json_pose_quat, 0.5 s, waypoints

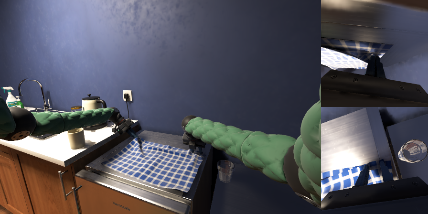R 967 -26 149, 47 -2 -88, -5 -100 0, 32. L 957 359 173, 14 -68 -71, 98 0 19, 2. Camera 187 -204 591, 87 43 -24, 43 -90 -4
{"right": {"position": [0.967, -0.026, 0.149], "rotation": [0.007, 0.970, -0.024, 0.242], "gripper": 0.032}, "left": {"position": [0.957, 0.359, 0.173], "rotation": [0.323, 0.679, 0.630, -0.195], "gripper": 0.002}}

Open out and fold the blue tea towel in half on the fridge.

{"right": {"position": [0.967, -0.034, 0.147], "gripper": 0.042}, "left": {"position": [0.957, 0.359, 0.172], "gripper": 0.004}}
